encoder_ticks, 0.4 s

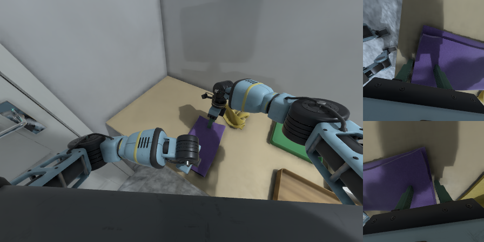R joints 102 15 -102 50 -79 77 -28, 595 -143 22, -16 8 -98, 87 -46 -18, 54. L joints 77 14 -84 111 -134 94 -26, 367 -23 21, 16 -9 -98, 87 -46 19, 54. Torso joints 437. Base. Head 3 52. Camera 172 4 562, 62 3 -78, 5 -100 0
3209,2219,889,2622,1145,2920,1725,54,2919,2204,1089,3306,518,3114,1747,54,437,0,0,2048,2081,2635

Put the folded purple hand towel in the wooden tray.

3203,2214,892,2610,1151,2922,1715,49,2918,2204,1087,3301,516,3110,1744,50,437,0,0,2048,2082,2634
